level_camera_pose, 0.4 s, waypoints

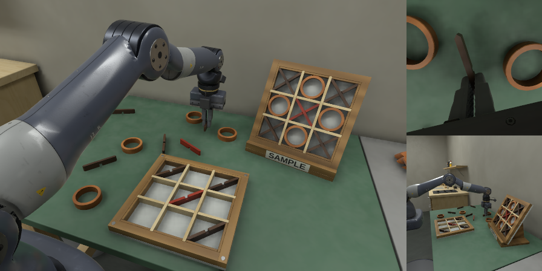R 24 470 759, -1 100 0, 96 1 -26, 6. Base. Camera 506, 1 57 82, 100 -2 0
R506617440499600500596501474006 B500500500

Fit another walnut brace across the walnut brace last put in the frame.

R509609422500600502600501491000
